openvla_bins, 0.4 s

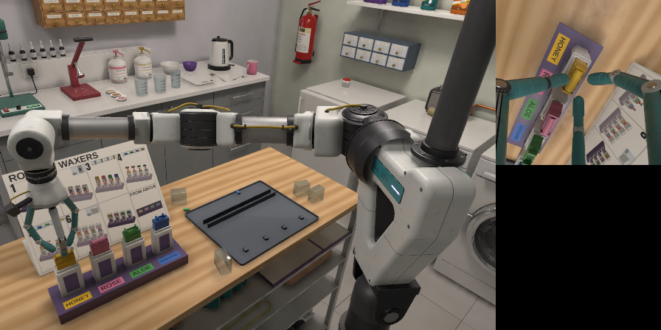R -454 201 877, -5 86 50, -60 -43 67, 27, tips 0 -20 199, 17 10 199, -17 10 200. Base. Camera 811, 6 -87 -49

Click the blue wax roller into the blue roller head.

162 97 143 127 148 140 40 128 128 128 128 128 128 128 128 128 128 128 128
